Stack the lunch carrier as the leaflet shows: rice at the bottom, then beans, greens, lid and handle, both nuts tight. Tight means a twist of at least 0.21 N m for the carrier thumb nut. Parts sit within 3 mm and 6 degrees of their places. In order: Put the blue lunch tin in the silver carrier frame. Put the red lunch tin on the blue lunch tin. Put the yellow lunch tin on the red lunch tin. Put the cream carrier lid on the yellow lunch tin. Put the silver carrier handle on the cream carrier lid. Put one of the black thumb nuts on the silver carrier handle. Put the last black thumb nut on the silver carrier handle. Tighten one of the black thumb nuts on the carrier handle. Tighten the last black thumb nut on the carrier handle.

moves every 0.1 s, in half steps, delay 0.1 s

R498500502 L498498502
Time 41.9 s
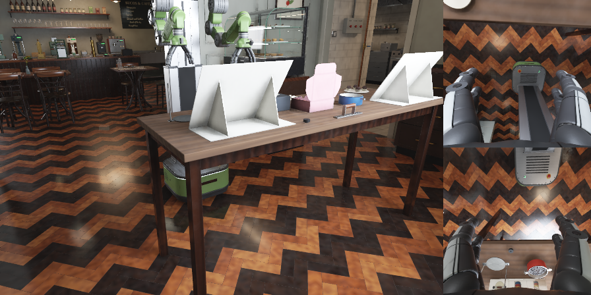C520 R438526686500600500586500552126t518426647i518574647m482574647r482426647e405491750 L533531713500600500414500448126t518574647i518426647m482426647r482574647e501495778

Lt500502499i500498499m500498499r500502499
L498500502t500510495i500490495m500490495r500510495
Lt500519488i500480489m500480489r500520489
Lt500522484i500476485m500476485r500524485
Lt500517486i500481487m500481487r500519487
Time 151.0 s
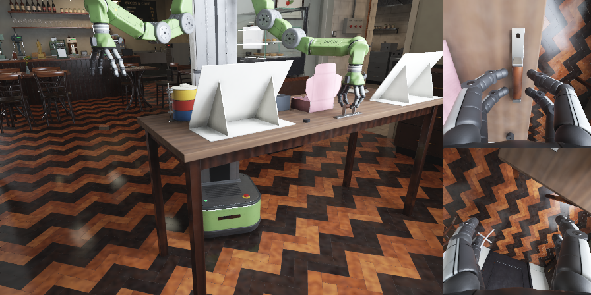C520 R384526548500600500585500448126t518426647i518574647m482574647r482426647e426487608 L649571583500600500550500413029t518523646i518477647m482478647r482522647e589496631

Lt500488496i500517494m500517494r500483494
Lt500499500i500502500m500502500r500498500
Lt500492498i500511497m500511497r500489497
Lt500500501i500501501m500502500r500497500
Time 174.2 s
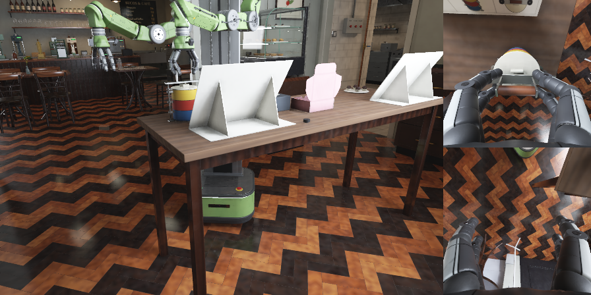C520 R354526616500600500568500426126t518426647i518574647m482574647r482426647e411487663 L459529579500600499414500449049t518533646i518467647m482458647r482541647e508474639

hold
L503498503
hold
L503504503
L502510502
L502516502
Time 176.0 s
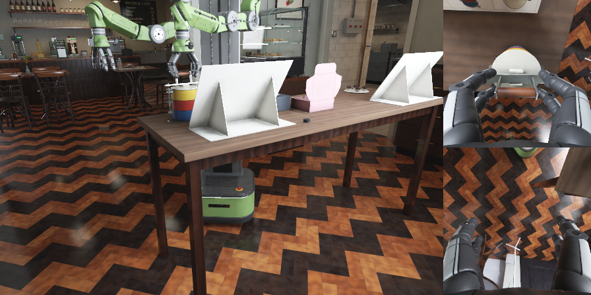C520 R354526617500600500568500426126t518426647i518574647m482574647r482426647e411487663 L458532580500600500414499449077t518547646i518454647m482457646r482541646e508475639

Lm500529495r500474496
Lm500528496r500476497
Lm500527496r500477497
Lm500526497r500478498
Lm500524497r500479498
Lm500523498r500481498
Lm500522498r500482499
Lm500521499r500483499
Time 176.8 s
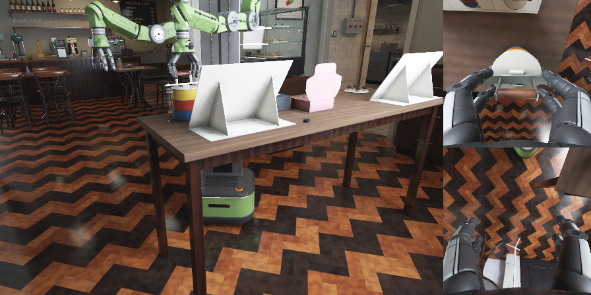C520 R354526616500600500568500426126t518426647i518574647m482574647r482426647e411487663 L458532579500600500414500449081t518549646i518452647m482458646r482542646e508476639

Lm500519499r500484499
Lm500518499r500485499
Lm500517499r500487499
Lm500515499r500488500
Lm500514499r500489500
Lm500513499r500490500
Lm500511500r500491500
Lm500510500r500492500
Lm500509500r500493500
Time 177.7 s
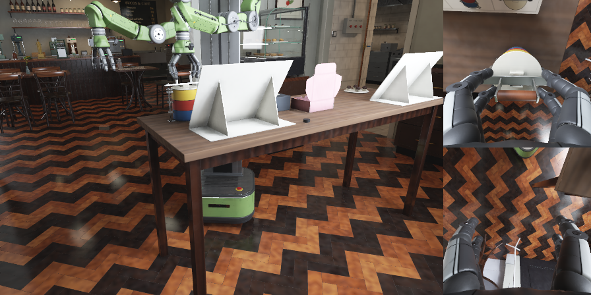C520 R354526616500600500568500426126t518426647i518574647m482574647r482426647e411487663 L458533579500600500414500449081t518549646i518452647m482457647r482543647e508476639

Lm500508500r500495500
Lm500506500r500496500
Lm500505500r500497500
Lm500504500r500498500
Lm500503500r500498500
Lm500501499r500499499
Lm500500499r500500499
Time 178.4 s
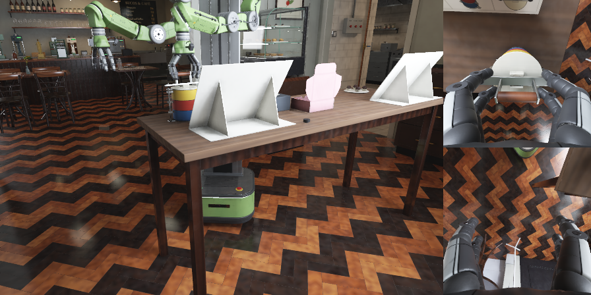C520 R354526616500600500568500426126t518426647i518574647m482574647r482426647e411487663 L459534579500600500414500449081t518549646i518452647m482457647r482544647e508476639

Lm500499499r500501500
Lm500498500r500501500
Lm500498500r500502500
Lm500496500r500503500
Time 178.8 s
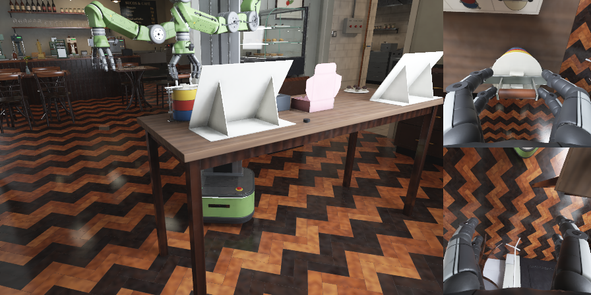C520 R354526616500600500568500426126t518426647i518574647m482574647r482426647e411487663 L459534579500600499414500449081t518549646i518452647m482455646r482546647e508476639

Lm500496500
hold
Lt500502500i500498500m500497500r500503500
Lt500506500i500493500m500493500r500507500
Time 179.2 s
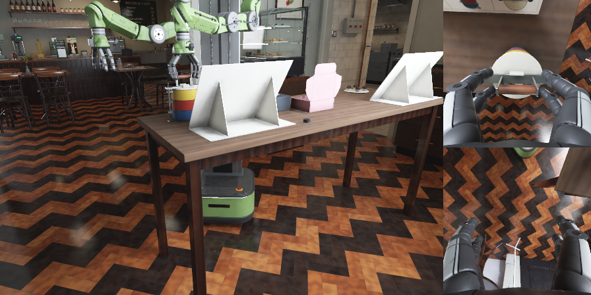C520 R354526616500600500568500426126t518426647i518574647m482574647r482426647e411487663 L459534579500600499414500449082t518549646i518451647m482451647r482549647e508476639

Li500494500
hold
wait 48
L502496502
hold
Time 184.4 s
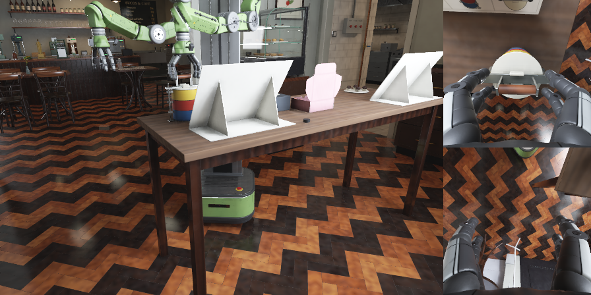C520 R354526616500600500568500426126t518426647i518574647m482574647r482426647e411487663 L459534579500600499414500449093t518555646i518446647m482445647r482555647e508476639

hold
L503498503
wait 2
L502466502500500502500
L506432501502498502500
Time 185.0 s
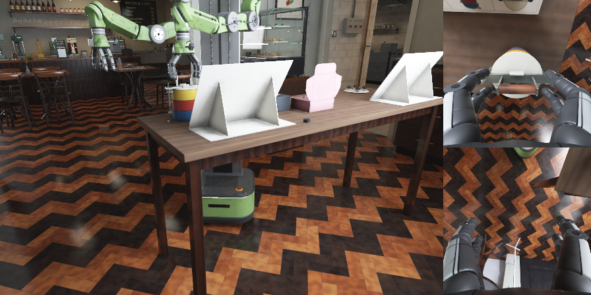C520 R354526616500600500568500426126t518426647i518574647m482574647r482426647e411487663 L459533579500600500414500449093t518555646i518446647m482445647r482555647e508475639

L515400493500490502500
L530392487500480500500t500498500i500502500m500502500r500498500
L549402473500474500500
L572426462502470500500m500502500r500498500
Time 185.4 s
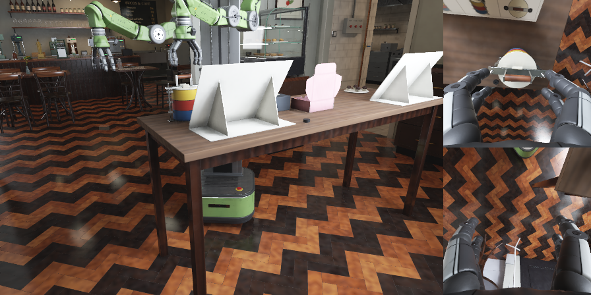C520 R354526616500600500568500426126t518426647i518574647m482574647r482426647e411487663 L462513577499600499419499441091t518553646i518446647m482446646r482554647e510465637

L593454449502468500500
L610474439502468498500t500498500i500503500m500503500r500497500
L620486439502468498500t500497500i500505500m500506500r500495500
L625490444500466498500t500489500i500518500m500518500r500482500
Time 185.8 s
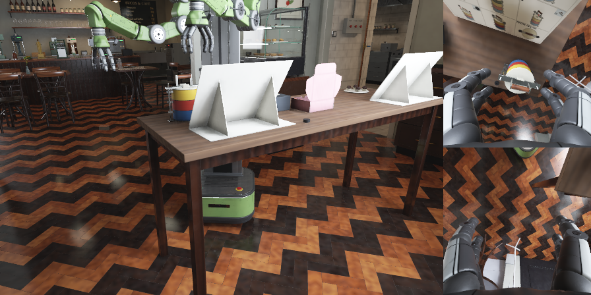C520 R354526616500600500568500426126t518426647i518574647m482574647r482426647e411487663 L481505565499600500434500425087t518552646i518449647m482448646r482552647e518461631

L627490454500466500500t500497500i500503500m500503500r500497500
L628488460500466500500t500495500i500508500m500508500r500492500
L630488466500464498500t500501500i500495500m500495500r500504500
L631490472500464498500t500502500i500498500m500498500r500502500
